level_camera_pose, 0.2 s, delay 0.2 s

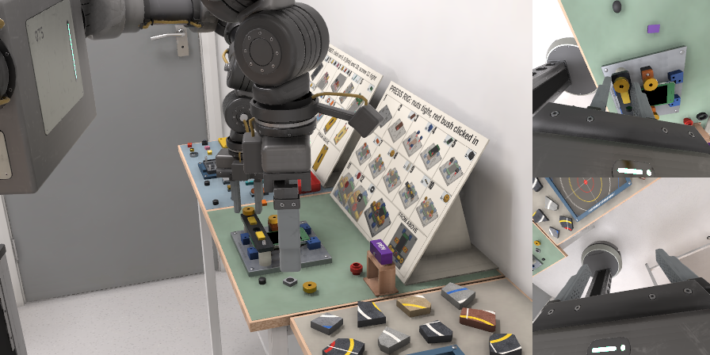R 8 358 693, 0 100 0, -2 0 -100, 110. L -68 624 1334, 0 100 0, 98 0 -22, 34. Base. Camera 699, -2 39 92, 100 5 0
R502589423500600500498500400110 L483656583500600500598500478034 B500500500

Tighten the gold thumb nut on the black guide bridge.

L483656583500600499576500565034
